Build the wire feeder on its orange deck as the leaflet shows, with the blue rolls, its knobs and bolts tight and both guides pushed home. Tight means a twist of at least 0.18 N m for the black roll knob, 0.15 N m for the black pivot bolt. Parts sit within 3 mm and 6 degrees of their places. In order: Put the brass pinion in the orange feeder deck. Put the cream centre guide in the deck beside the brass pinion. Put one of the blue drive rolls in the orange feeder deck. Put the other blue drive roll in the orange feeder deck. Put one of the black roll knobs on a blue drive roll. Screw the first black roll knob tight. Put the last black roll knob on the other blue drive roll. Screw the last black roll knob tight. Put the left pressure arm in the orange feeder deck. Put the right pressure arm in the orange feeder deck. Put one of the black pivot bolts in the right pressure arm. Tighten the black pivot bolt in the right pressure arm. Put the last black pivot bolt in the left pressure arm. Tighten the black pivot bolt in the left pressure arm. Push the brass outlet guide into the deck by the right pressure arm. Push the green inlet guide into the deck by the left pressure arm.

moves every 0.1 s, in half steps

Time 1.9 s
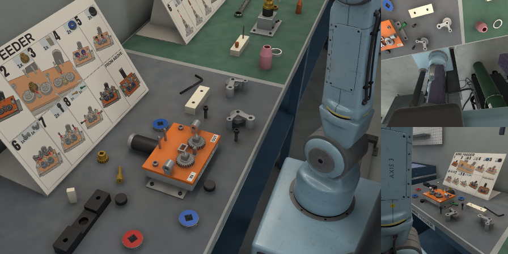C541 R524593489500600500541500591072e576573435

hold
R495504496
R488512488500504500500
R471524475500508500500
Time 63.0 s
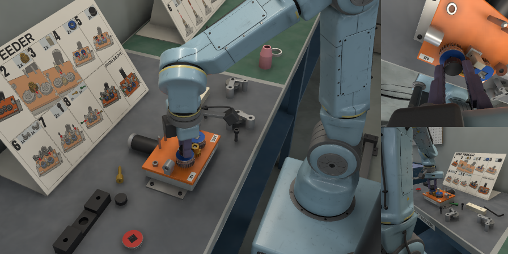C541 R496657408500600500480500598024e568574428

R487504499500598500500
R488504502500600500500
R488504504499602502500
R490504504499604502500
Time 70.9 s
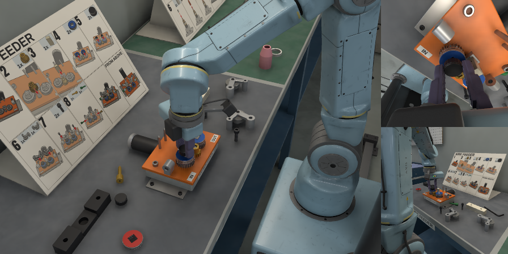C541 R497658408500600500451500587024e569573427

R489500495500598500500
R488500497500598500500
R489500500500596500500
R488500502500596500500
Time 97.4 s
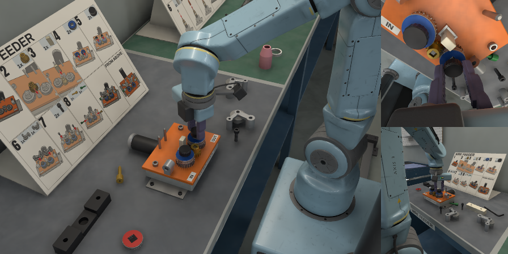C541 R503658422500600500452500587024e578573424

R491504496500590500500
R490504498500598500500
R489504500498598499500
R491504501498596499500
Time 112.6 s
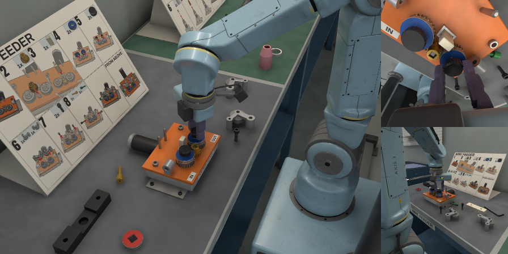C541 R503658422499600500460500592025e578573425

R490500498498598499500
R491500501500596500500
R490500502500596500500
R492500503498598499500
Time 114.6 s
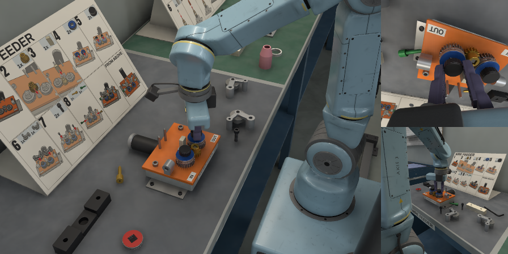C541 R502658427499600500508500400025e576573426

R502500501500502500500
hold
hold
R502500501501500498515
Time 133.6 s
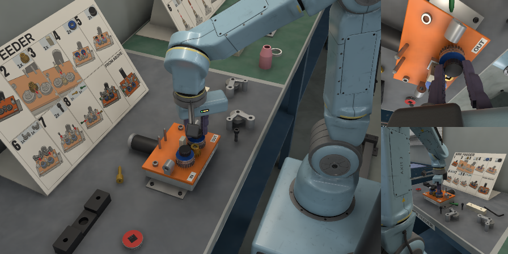C541 R499658424500600500598500520024e573573427

R508500508499562497500
R510500506499560497500
R511500505499562497500
R511500505500562496500
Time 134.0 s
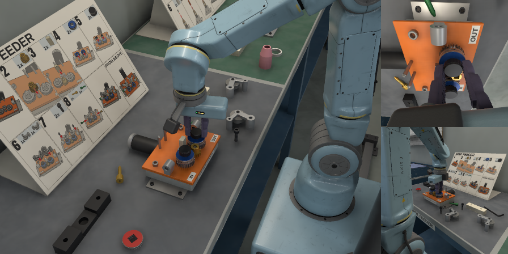C541 R499658425499600500597500476025e573573428

R512500503500562496500
R514500504499564497500
R514502502499564497500
R515502500499560497500
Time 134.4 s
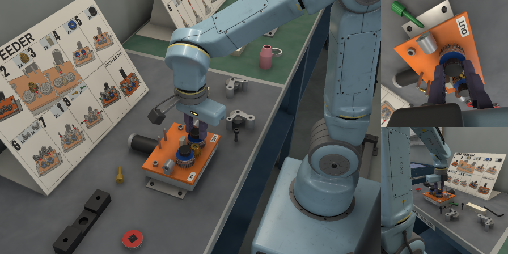C541 R499658426500600500577500436025e574573428

R512500496499540497500
hold
hold
R506500496499502497514
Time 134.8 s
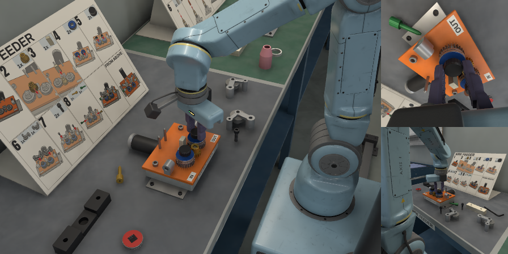C541 R500658427499600500565500424024e574573428

R503498499501502498506
R502488501
R501476503
R508468508500488500500
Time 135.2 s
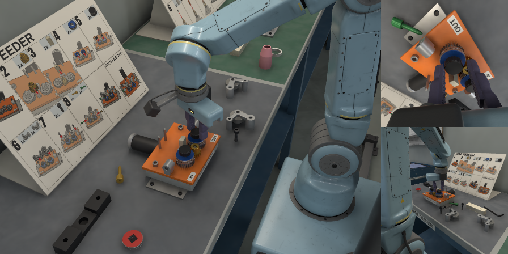C541 R500656427500600500564500423031e575573427

R516470513500472500500
R529488523500450500500
R543504533500430500492
R549516538500418500500
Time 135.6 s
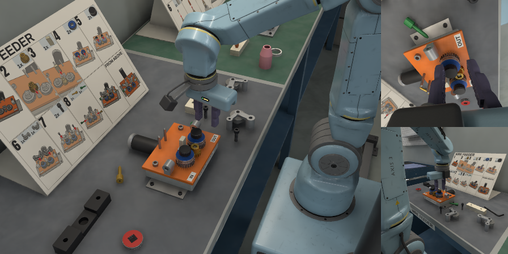C541 R506653432499600500587500451030e582572426

R550522540501414498500e536500506
R552526541501412498500
R553526539500412500500
R551526539500412500500
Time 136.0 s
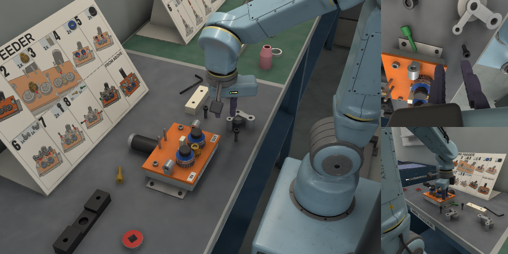C541 R518658440499600500599501513023e590573426

R549526538501414498500
R544522534501424498500
R537516526502440501500
R525512519502456501500
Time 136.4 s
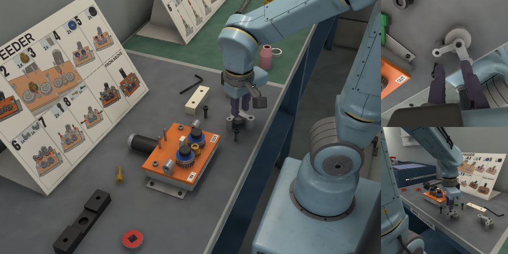C541 R527663447500600500577501564023e596573427

R518510514500470500500
R511506511500480500500
R508504506501486498500
R506504502501492498500
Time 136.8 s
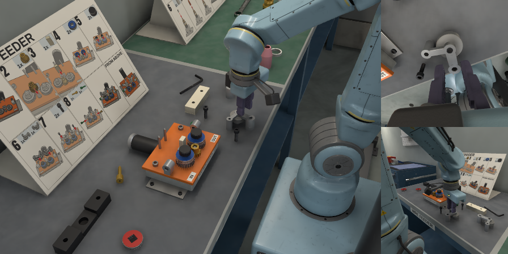C541 R530665450500600500564500577023e598573427

R504502502500496500500
R502500501500496500500
hold
hold
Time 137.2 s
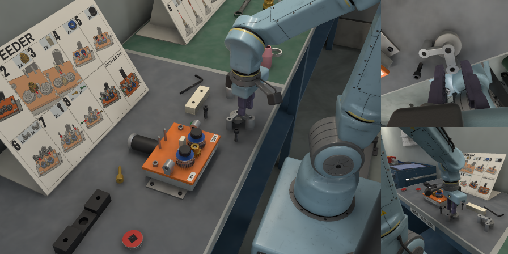C541 R531665450500600500561500579023e598573428

hold
R499510502
R498520504
R499522502
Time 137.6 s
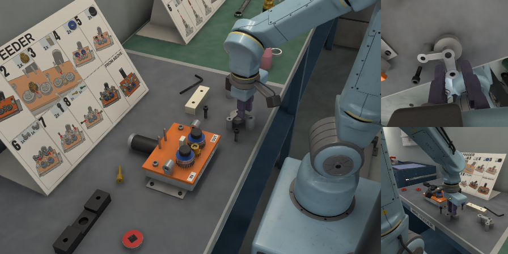C541 R530668450500600500562500579023e596573428

R500518500
R502512501
R501508503500500500477
hold
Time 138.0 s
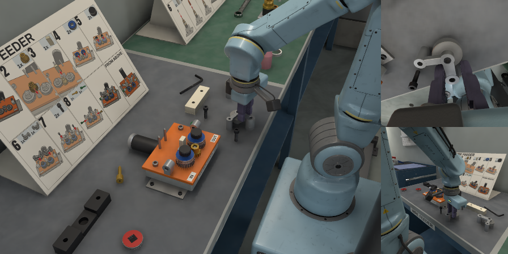C541 R531670450500600500562500579019e594573428

hold
hold
hold
R500498500
R500496500
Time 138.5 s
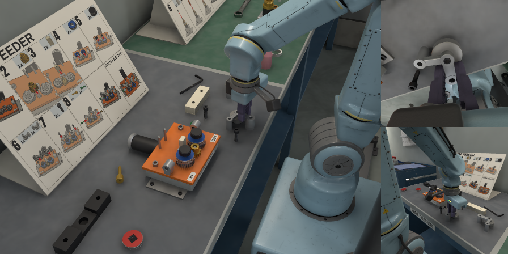C541 R531670450500600500562500579014e594573428

R498486499500502500500
R495472496502506501500
R482454486502518501500
R467438475500534500500
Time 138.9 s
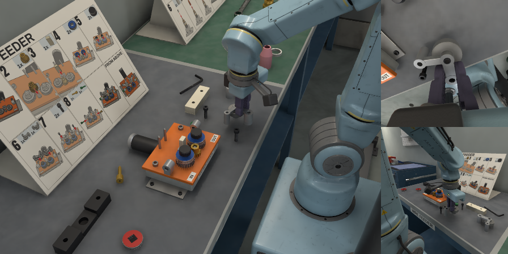C541 R528662448500600501569500572014e597573427

R445430460500554500500
R431430447499572502500
R423442440497580501500
R422454437497582501500
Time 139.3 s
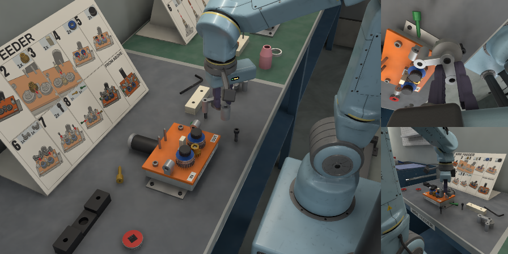C541 R513649437500600500596500527014e592573426

R421470439500580500500
R425486441500578500500
R428498444499576502500
R428502444499574502500
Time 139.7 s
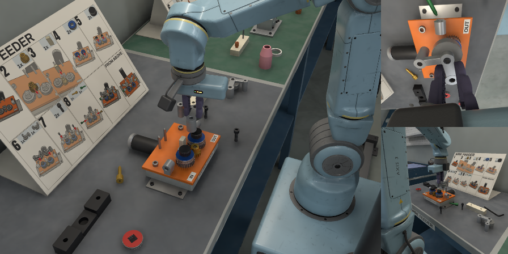C541 R497646425500600501595500469014e577573427

R430502445499572502500
R438504452499562502500
R453506463500548500500
R467508475500534500500
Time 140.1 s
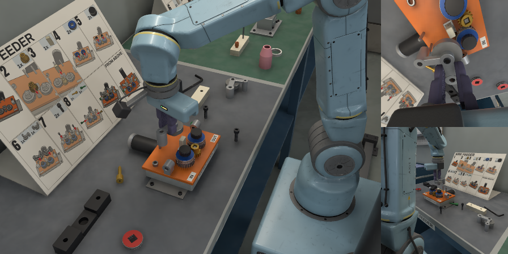C541 R485647415500600501574500432014e564574428

R477508482499524502500
R487508490499514502500
R493508495498508499500
R496508498
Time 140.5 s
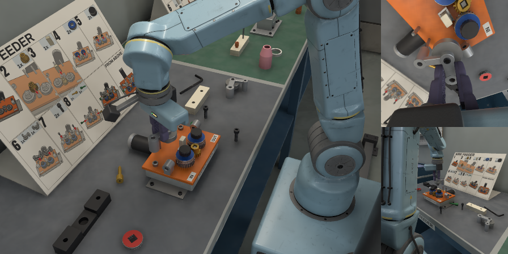C541 R482648413500600500566500425014e560575427

R498506499500502500500
hold
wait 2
R500502500
R500506500
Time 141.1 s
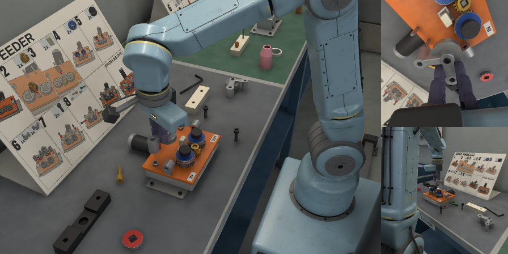C541 R482649413500600500566500425014e559575427

R501510498
R500510500
R500510500
R500508500
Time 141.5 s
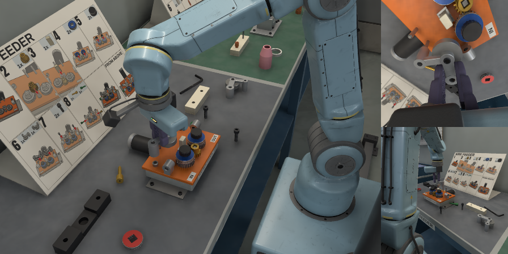C541 R482652413500600500566500425014e558575427

R500508500
R500510500
R500510500
R500508500
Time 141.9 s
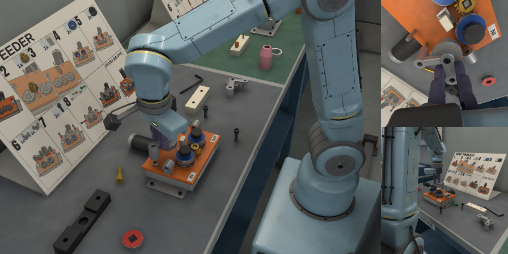C541 R482654413500600500566500425014e557576427

R500508500
R500510500
R500510500
R500510500
